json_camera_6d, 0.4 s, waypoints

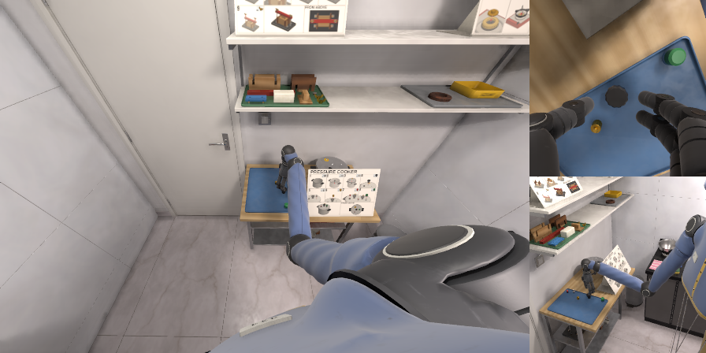R 134 48 1171, 1 71 71, -57 59 -58, 61, tips 0 -45 177, 15 38 178, -15 38 178. Base. Head -26 44. Camera 951, 0 -71 -70
{"arm": {"position": [0.134, 0.048, 1.171], "rotation": [0.823, 0.397, -0.407, -0.569, 0.587, -0.577], "gripper": 0.061, "thumb": [0.000, -0.045, 0.177], "index": [0.015, 0.038, 0.178], "middle": [-0.015, 0.038, 0.178]}, "base": [0.000, 0.000, 0.000], "head": [-0.452, 0.769]}

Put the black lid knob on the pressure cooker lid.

{"arm": {"position": [0.134, 0.048, 1.170], "rotation": [0.822, 0.400, -0.407, -0.570, 0.582, -0.580], "gripper": 0.052, "thumb": [0.000, -0.039, 0.176], "index": [0.015, 0.038, 0.178], "middle": [-0.015, 0.038, 0.178]}, "base": [0.000, 0.000, 0.000], "head": [-0.450, 0.769]}
